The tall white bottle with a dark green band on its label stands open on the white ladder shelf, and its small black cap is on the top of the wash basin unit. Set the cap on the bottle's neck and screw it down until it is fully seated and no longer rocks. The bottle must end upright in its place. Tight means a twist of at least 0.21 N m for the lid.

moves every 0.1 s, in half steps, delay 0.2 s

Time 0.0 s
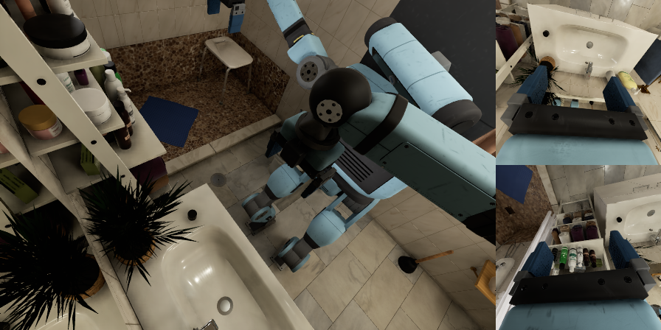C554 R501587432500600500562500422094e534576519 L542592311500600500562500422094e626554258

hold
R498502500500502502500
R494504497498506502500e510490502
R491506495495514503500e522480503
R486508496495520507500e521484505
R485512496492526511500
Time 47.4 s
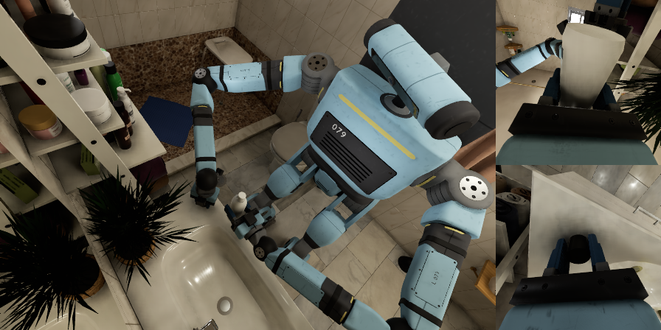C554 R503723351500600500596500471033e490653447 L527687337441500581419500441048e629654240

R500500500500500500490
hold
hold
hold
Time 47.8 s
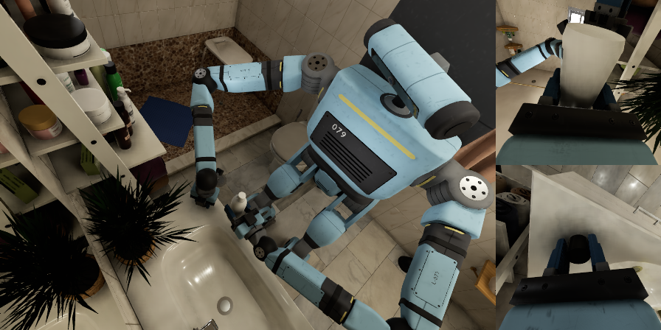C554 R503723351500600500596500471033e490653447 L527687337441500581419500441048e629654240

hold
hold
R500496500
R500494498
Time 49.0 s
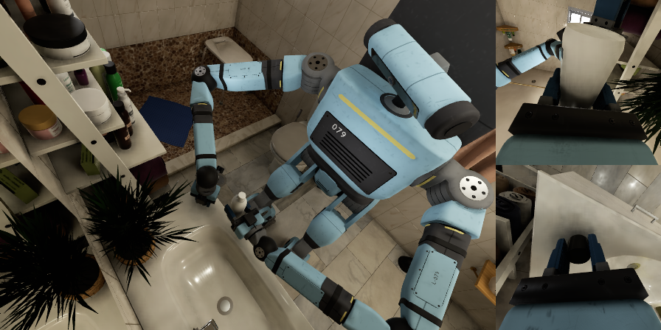C554 R503719351500600500596500471033e489651447 L527687337441500581419500441048e629654240

hold
R502496500500498500500
R504488503
R507480505500496500500
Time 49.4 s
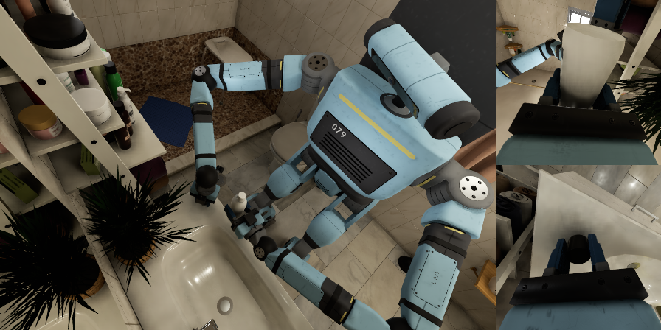C554 R503718351500600500596500472033e489651447 L527687337441500581419500441048e629654240

R509472505500494500500
R511462506500494500500
R515454506500492500500
R517448507500490500500
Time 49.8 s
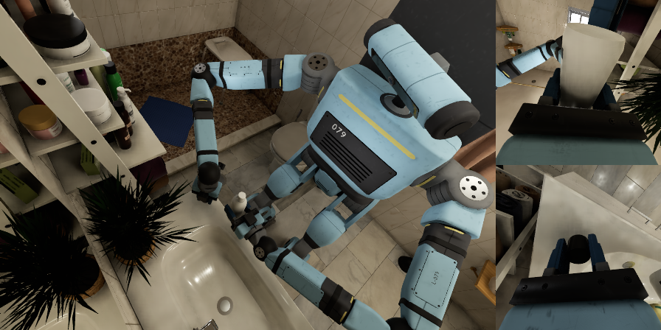C554 R505712352500600500597500475033e488648449 L527687337441500581419500441048e629654240

R517442507500490500500
R519440505500490500500
R520440503500488500500
R520440501500488498500
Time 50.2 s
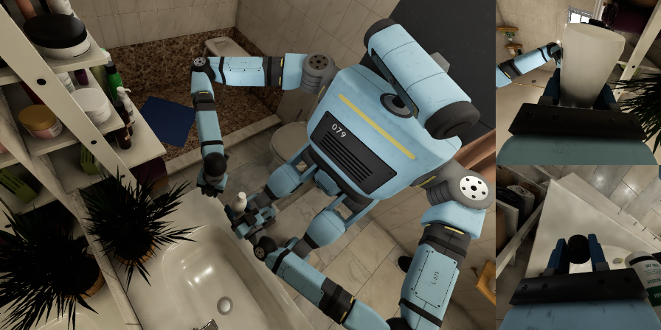C554 R508700353500600500599500483033e487643451 L527687337441500581419500441048e629654240

R518436499500490500500
R519438497500490500500e493468491
R517440497502488500500
R515440494500488500500
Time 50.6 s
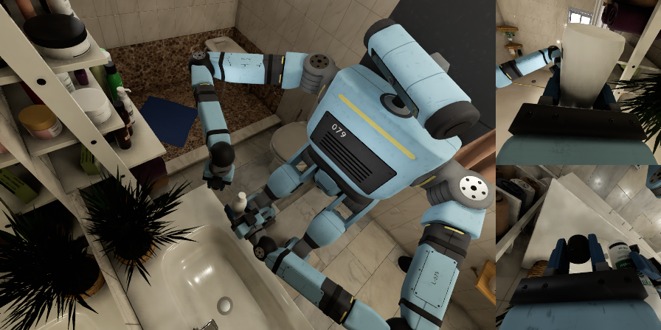C554 R512688353500600500600500490033e486639450 L527687337441500581419501441048e629654240

R515442494500490498500
R513440492500490498500
R512440490500488500500
R512440488500488500500
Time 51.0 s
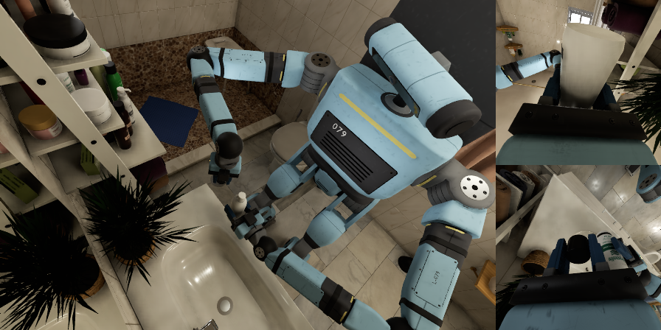C554 R516675352500600500600500499033e485633448 L527687337441500581419501441048e629654241

R512442486500490500500
R516448476500490500500
R521456467500490500500
R529470458502488500500
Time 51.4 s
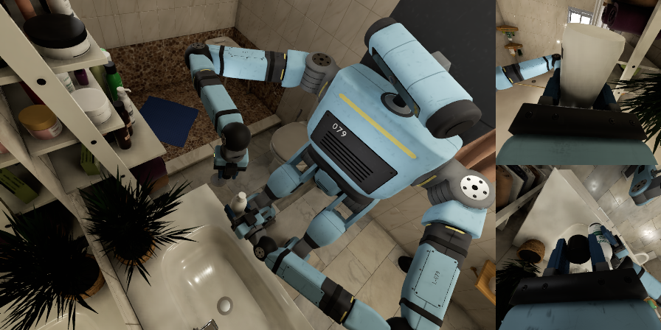C554 R519660348500600500600500508033e483626441 L527687337441500580420500441048e629653241

R534484451500488500500
R534498453500490500500
R531504458500492500500
R524506465498492500500
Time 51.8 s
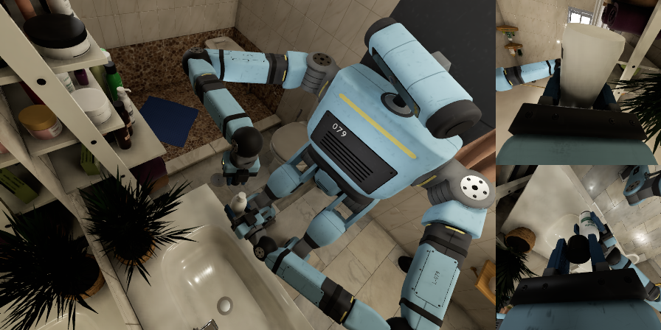C554 R525656340500600500599500516033e484625431 L527687337441500581419500441048e629653241

R518506473498494500500
R513504482500496500500
R508502487
hold
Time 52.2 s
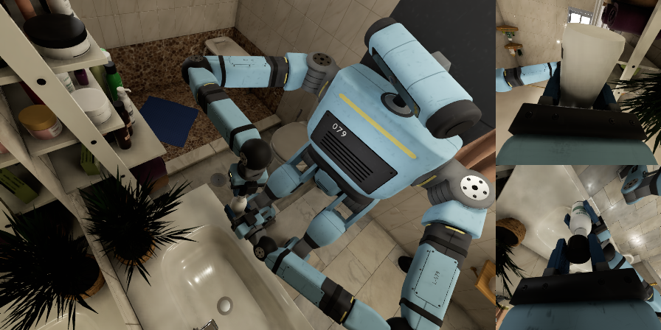C554 R530657333500600500598500521033e485625422 L527687337441500580420500441048e629653241

R502500498
hold
hold
R500504500
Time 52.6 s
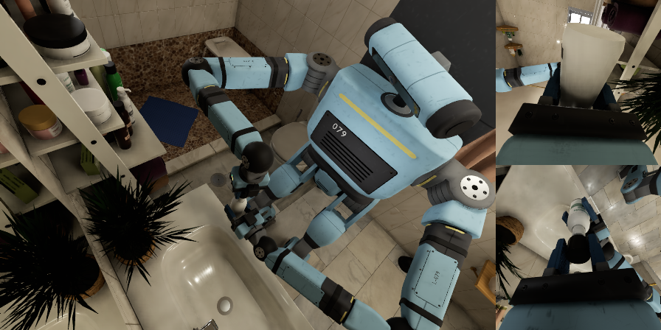C554 R531657331500600500598500521033e485626419 L527687337441500581419500441048e629653241

R500510502
R500512502
R502510500
R502506500
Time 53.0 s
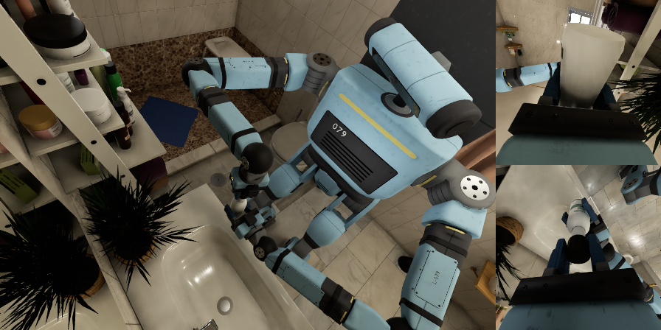C554 R531659332500600500598500521033e485626420 L527687337441500581419500441048e629653241

hold
hold
R500504500
R500510500
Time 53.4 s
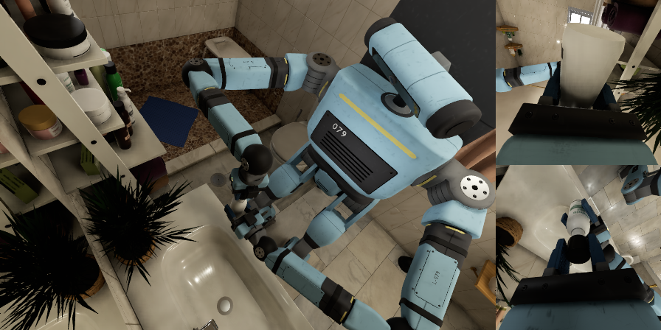C554 R531660332500600500598500521033e485627420 L527687337441500581419500441048e629653241

R500512502
R500510502
hold
hold
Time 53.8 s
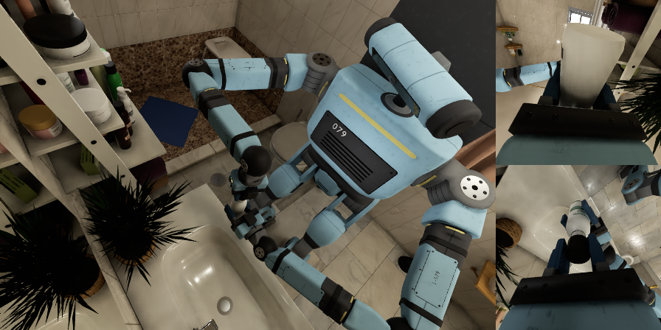C554 R531662332500600500598500521033e485628420 L527687337441500581419500441048e629653241

hold
R500504500
R500508502
R502508502
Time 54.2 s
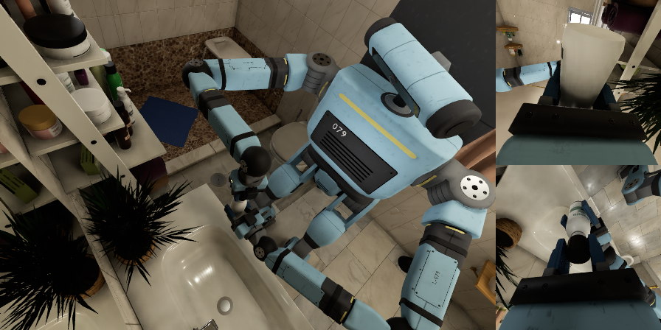C554 R531663332500600500598500521033e485628420 L527687337441500581419500441048e629653241

R502508500
hold
hold
hold
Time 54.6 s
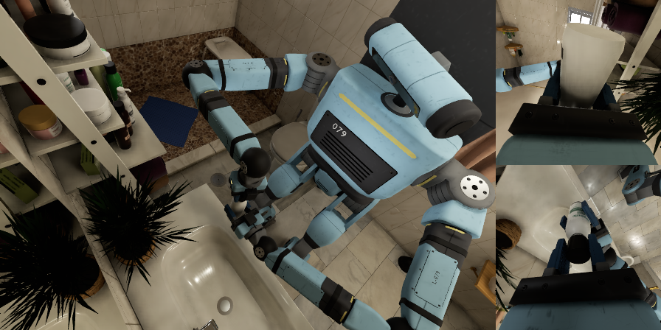C554 R531664332500600500598500521033e485629420 L527687337441500581419500441048e629653241

R500504502
R500508500
R500508500
hold
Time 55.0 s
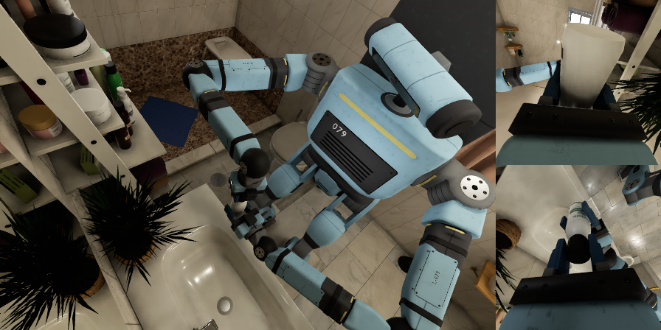C554 R531665332500600500598500521033e485630420 L527687337441500580420500441048e629653241

hold
R502502500
R502504500
hold
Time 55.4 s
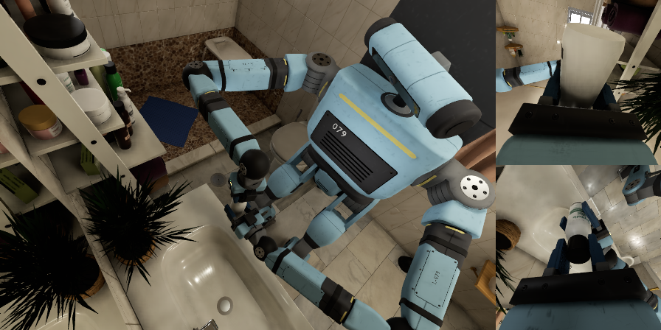C554 R531665332500600500598500521033e485630420 L527687337441500581419500441048e629653241

hold
R500502500500510500500
R500502500500522500500
R500504500500540500500
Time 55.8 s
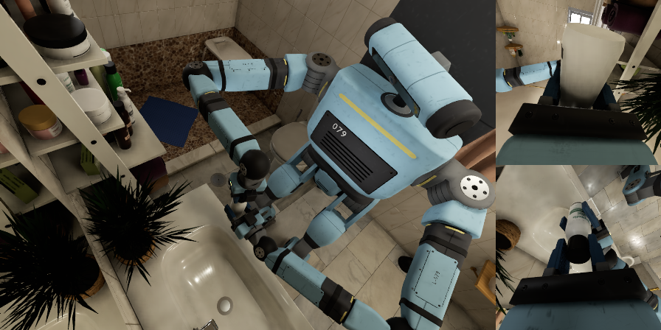C554 R531666332500600500598500520033e485630420 L527687337441500581419500441048e629654241

R500504500500556500500
R502504500500570500500
R502504500500580500500
R500504500500584500500
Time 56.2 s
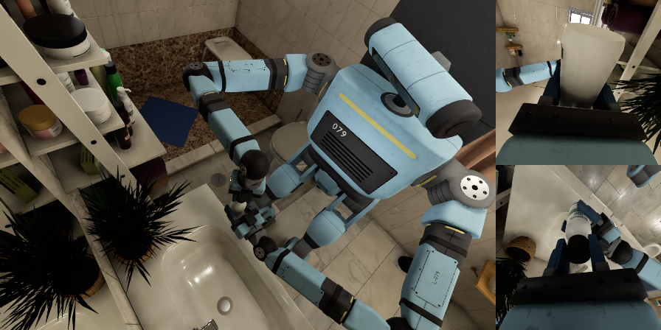C554 R531666332500600500599500486033e485631420 L527687337441500581419500441048e629654241

R500504500498586500500
R500502500498586500500e500502502
R500502500500586500500
R500502500500586500500
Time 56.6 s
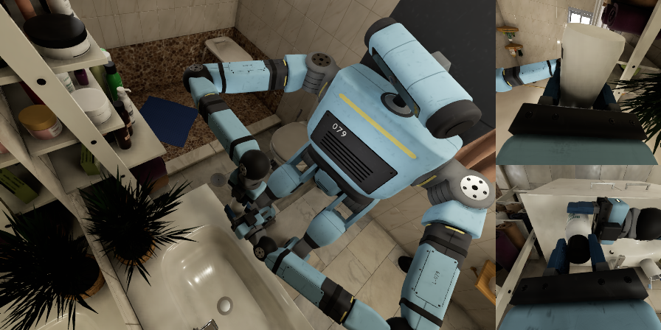C554 R531666332500600500566500425033e486632420 L527687337441500581419500441048e629654241

R502502500500586500500
R500502500500584500500
R500502500500584500500
R500502500500586500500
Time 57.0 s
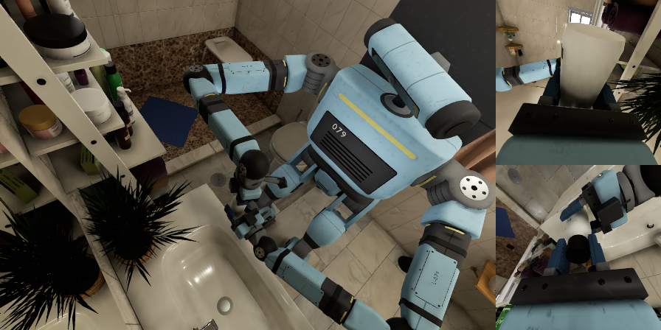C554 R531666332500600500508500400033e486634420 L527687337441500581419500441048e629654241

R502502500500586500500
R500502500500586500500
R500502500500586500500
R500502500500586500500
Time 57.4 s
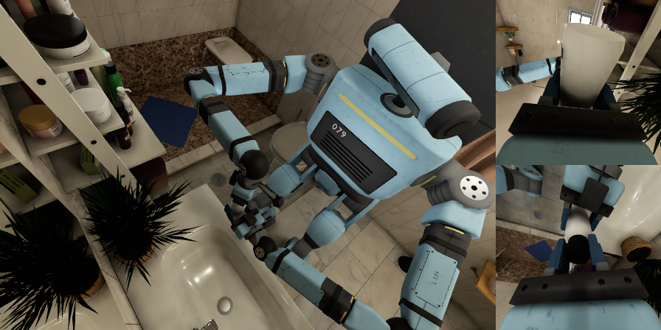C554 R531666332500600500446500416033e486636420 L527687337441500581419500441048e629654241

R500500500500586502500
R500500500500584500500e498486502
R502502500500584500500e496478501
R502500500500584500500
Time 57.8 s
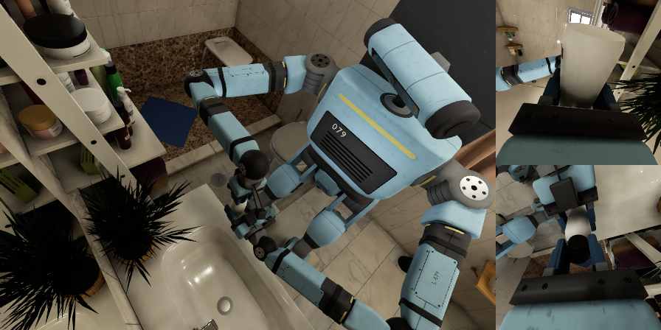C554 R531666332500600500409500458033e487637420 L527687337441500581419500441048e629654241

R502500500500584500500
R500500500500584500500
R500502500500584500500
R500500500500576500500
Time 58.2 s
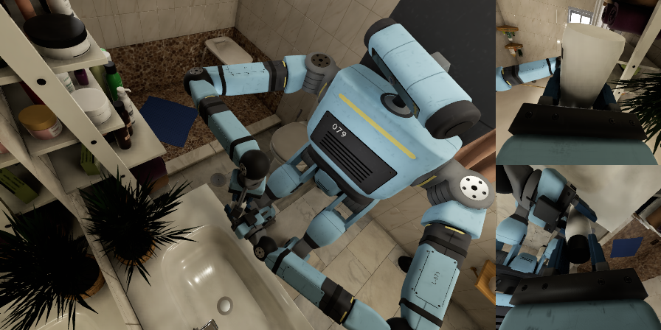C554 R531666332500600500404500528033e486636420 L527687337441500581419500441048e629654241

R500500500500562500500
R500500500500544500500
R502500500500530500500
R502500500500516500500
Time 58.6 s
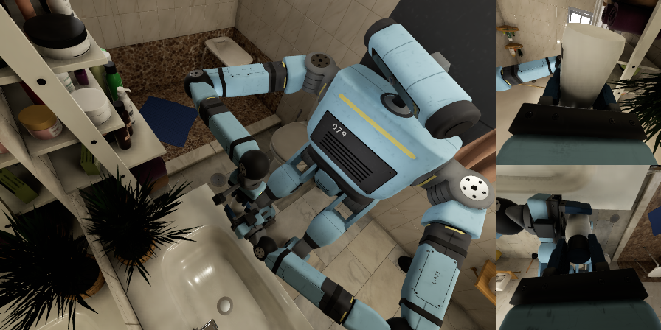C554 R531666332500600500427500569033e487638420 L527687337441500581419500441048e629654241

hold
hold
R500502500500514500500
R500502500500534500500
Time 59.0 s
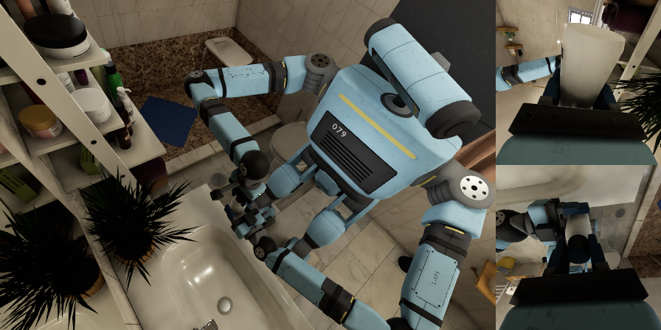C554 R531666332500600500433500574033e487638420 L527687337441500581419500441048e629654241

R500502500500554500500e495480503
R500500500500570500500e493470503
R500500500500580500500
R500502500500584500500
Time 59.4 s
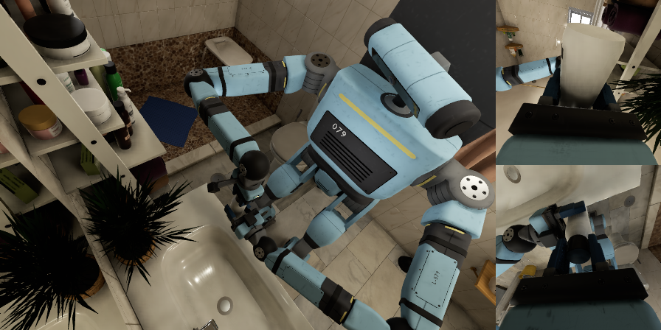C554 R531666332500600500464500593033e486635420 L527687337441500581419500441048e628653241

R500502500498584500500
R500502500498586500500
R500500500500584500500
R500500500500578500500
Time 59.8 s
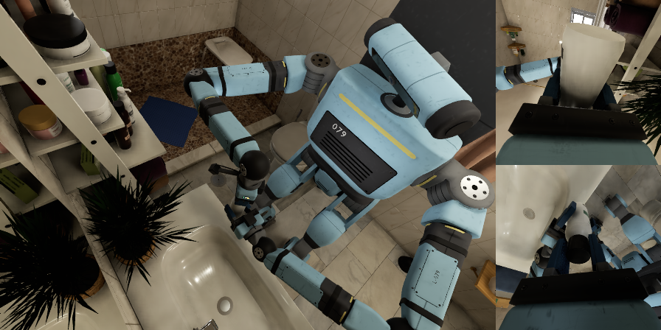C554 R531666332500600500524500597034e487637420 L527687337443501582418501443049e627651240

R500502500500566500500
R498502502500550500500
R498502500498530500500
hold
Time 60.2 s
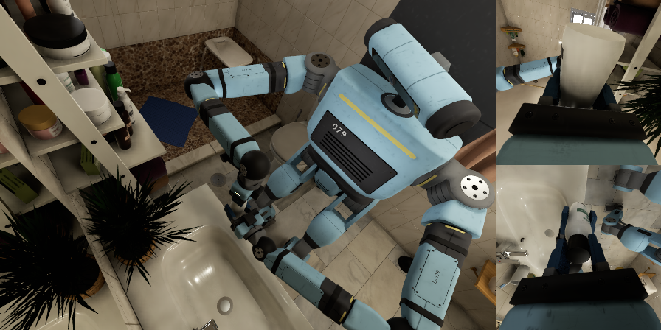C554 R531666332500600500565500576034e487639420 L527687337443501582418501443048e627652241

R500502500500506500500
hold
R500502500500504500531
hold
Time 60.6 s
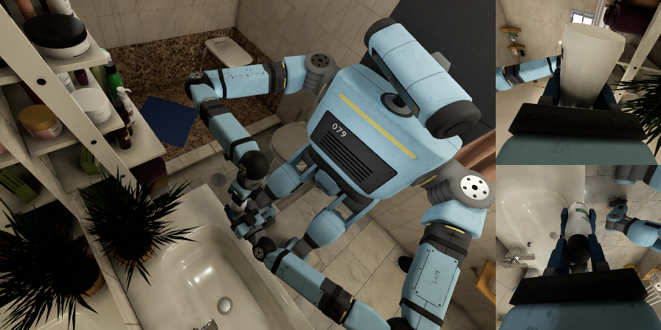C554 R531666332500600500568500574033e487639420 L527687337442501582418500442048e628652241

hold
hold
hold
R500498500
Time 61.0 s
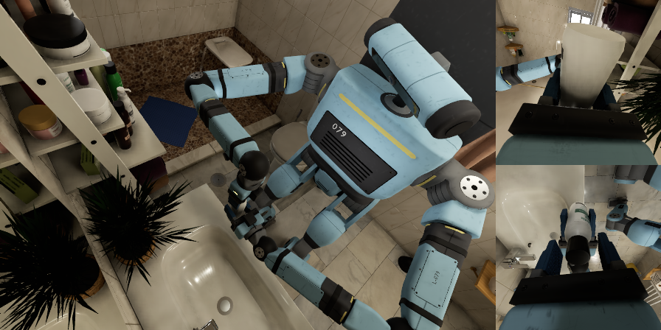C554 R531667332500600500569500573064e487639420 L527687337441500580420500441048e629654241

hold
hold
hold
R500498500500496500500
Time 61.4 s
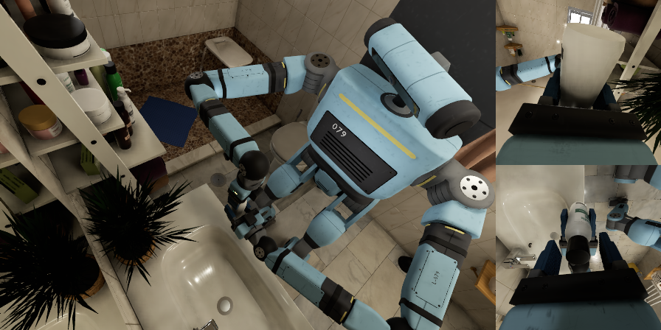C554 R531667332500600500569500573064e487639420 L527687337441500580420500441048e629654241

R500498500500490500500
R500496502500482500500
R500494502500476500500e498486502
R502492500500470500500
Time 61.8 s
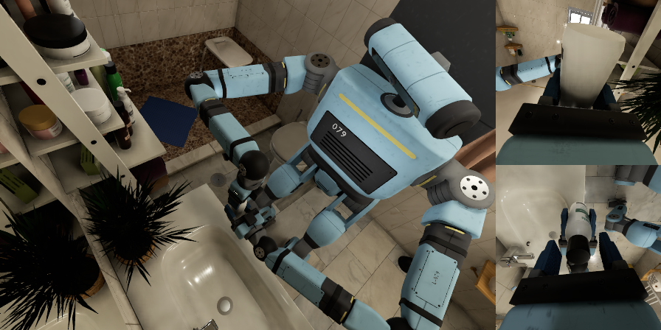C554 R531666332500600500563500578064e487639420 L527687337441500581419500441048e629654241

R502492500500464500500
R502492502500462500500
R500490502500464500500
R502490502500464500500
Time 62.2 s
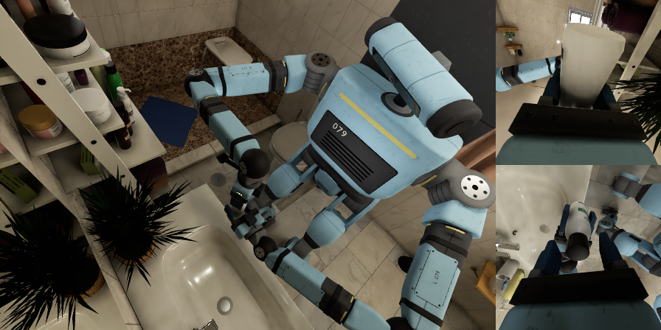C554 R531665332500600500544500590064e487637420 L527687337441500581419500441048e629653241

R502490502498462502500
R500492500494462501500
R500492500492464501500
R500492502492466501500
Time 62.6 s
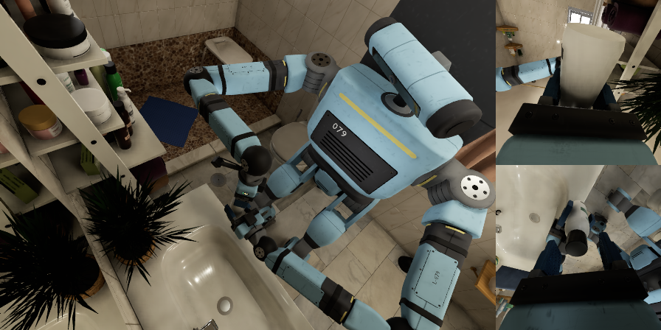C554 R531662332500600498514502599064e486635421 L527687337441500581419500441048e629653241

R500492502490466502500
R500494502485466504500
R500494502483466503500
R499494504485466506500
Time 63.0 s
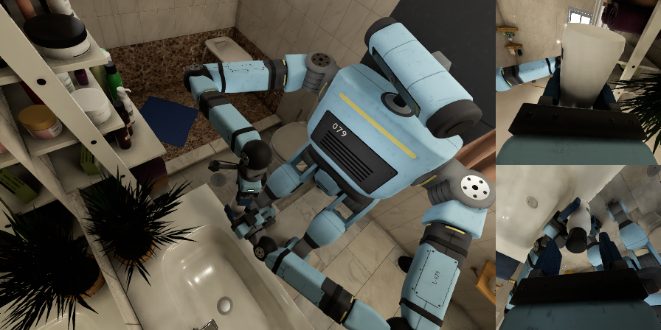C554 R531661332500600491490509599064e486634423 L527687337441500581419500441048e629653241

R499494504483468505500
R501496504481470505500
R499498504481470507500
R499498504480470509500
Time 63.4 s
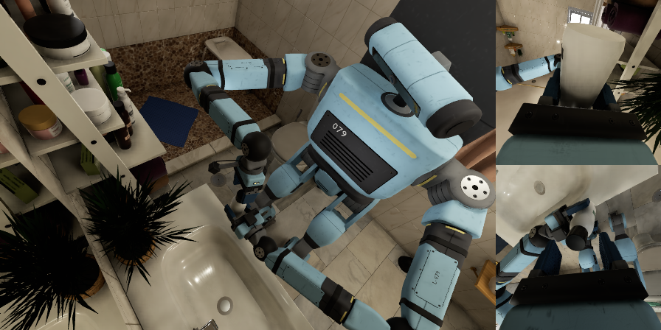C554 R531660333500597476463522590064e485635431 L527687337441500581419500441048e629653241

R499498504480470511500
R501500504480472511500
R499502504478472511500
R499502504478472513500
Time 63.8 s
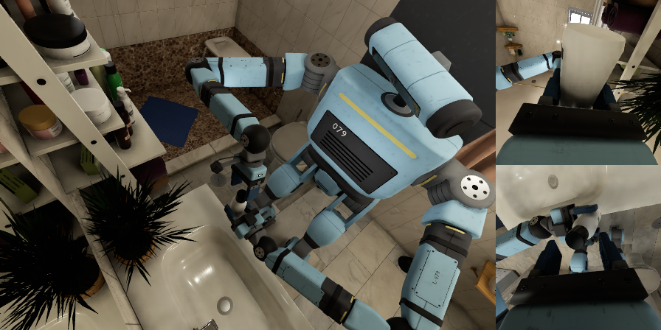C554 R531659334500593464444530577064e485636437 L527687337441500581419500441048e629653241

R500502502477474515500
R500504498477474515500e503504535
R502504498479474515500
R500504498479476517500
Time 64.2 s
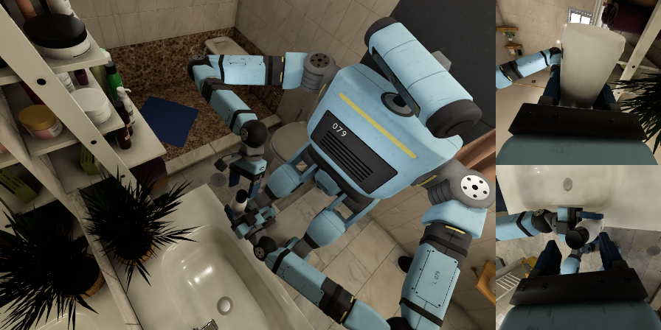C554 R531660334500586448426535558064e486639445 L527687337441500581419500441048e629653241

R500504498477478519500
R500504498477478519500
R500504498479478519500
R501504496479478521500
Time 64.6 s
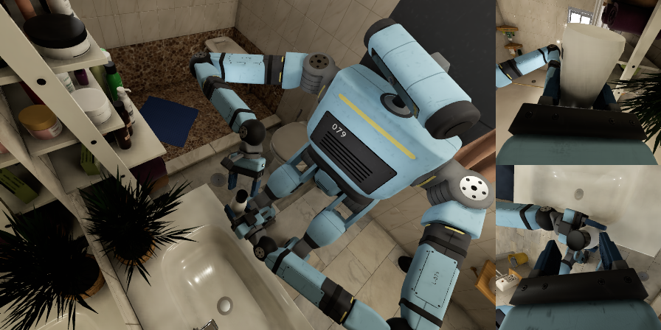C554 R531661334500576435413532537064e487640452 L527687337441500581419500441048e629654240

R501504494478478523500
R499504494478480523500e508504524
R501504496480482523500
R501502496480482525500
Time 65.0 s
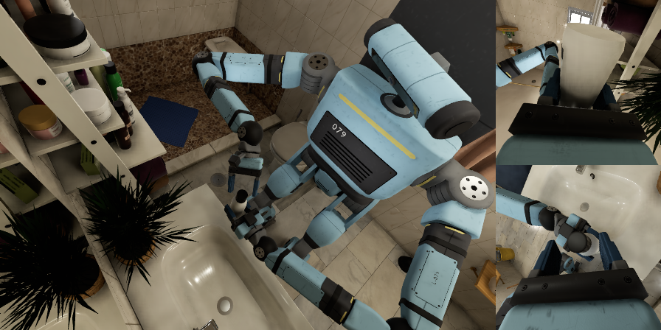C554 R531662333501564423404522517064e488643458 L527687337441500581419500441048e629654240

R499504494480482525486
R500502490477488521500
R500502486473492516500
R500504486474496508500
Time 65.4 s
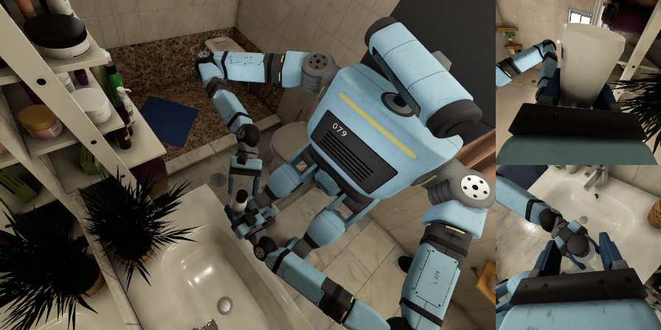C554 R531662331501549413400504501054e491646463 L527687337441500581419501441048e629653241

R500506486477498503500
R500504488486500500500
R500504490
R499500494498502500500
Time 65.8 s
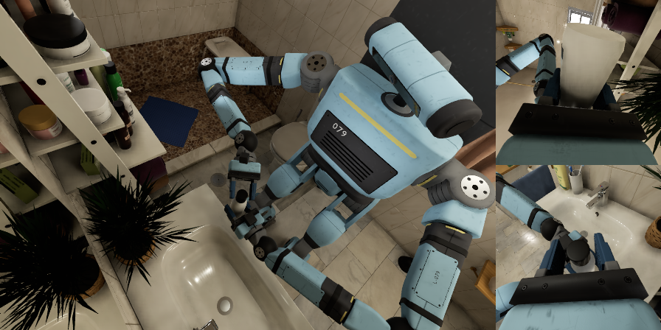C554 R531663328501535406400500499050e494654464 L527687337441500581419500441048e629653241

hold
hold
R500500502500500500460
R500500500500500500460
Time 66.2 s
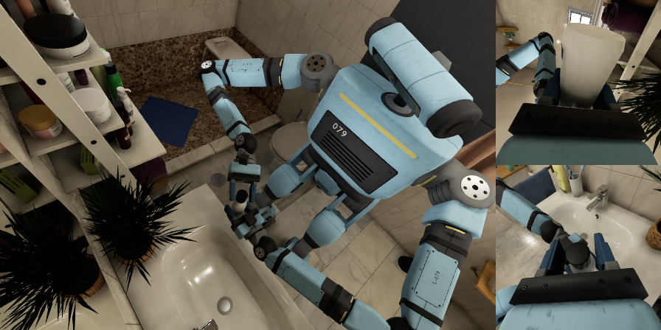C554 R531663327500534406400500500050e494655464 L527687337441500581419500441048e629653241

R502500500500500500460
R502500500500500500490
R500500500500500500490
R500500500500498500490
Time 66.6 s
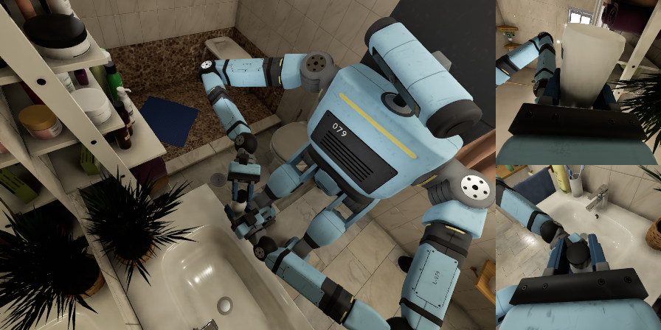C554 R531663327500534406400500500033e494655464 L527687337441500581419500441048e629653241

hold
R500500500500500500500
hold
R500500500
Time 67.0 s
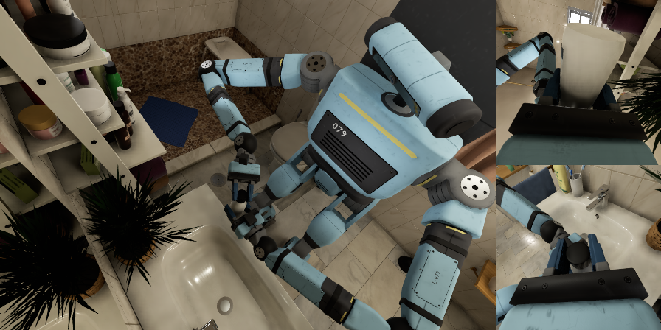C554 R531663327501534406400500499033e494655464 L527687337440500580420501440048e629654241

hold
hold
hold
L500498500500500500535
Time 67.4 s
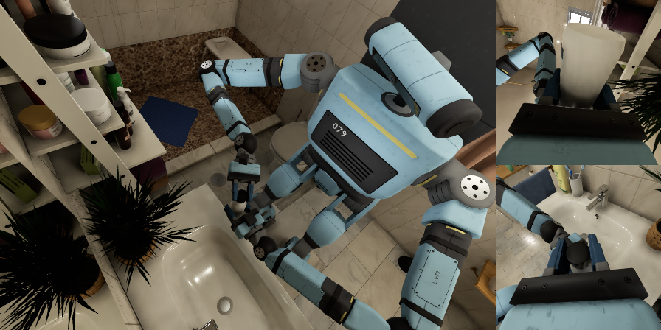C554 R531663327500534406400500500033e494655464 L527687337441500580420501441048e629653241

hold
hold
hold
hold
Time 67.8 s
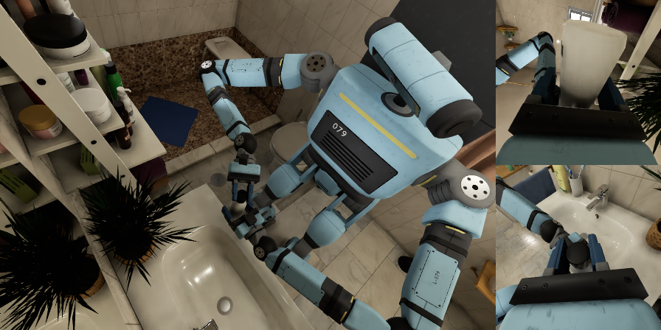C554 R531664327501534406400500499033e494655464 L527686337441500580420501441083e629653241

hold
hold
hold
R499498504e505510505
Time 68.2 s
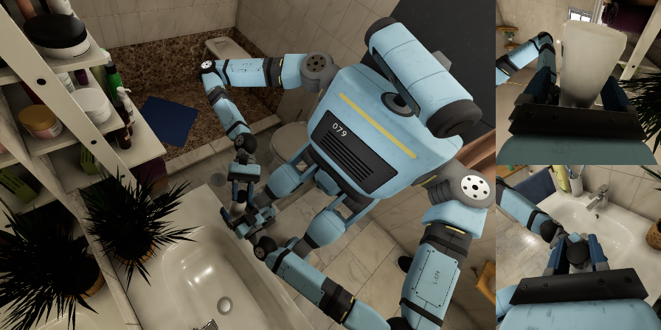C554 R531664327501534406400500499033e494655464 L527686337441500580420501441083e629653241

R495496507500502500500
R490492513500504500500e508510515
R487490516500506500500 L500500500
R484488522500508500500
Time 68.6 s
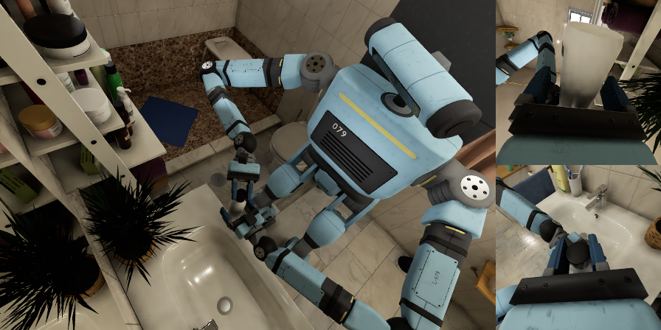C554 R529663329499534406400500501033e496657466 L527686336441500580420501441083e629653241

R480484525500508500500
R473480530500510500500
R468478536500512500500
R465476541498512500500
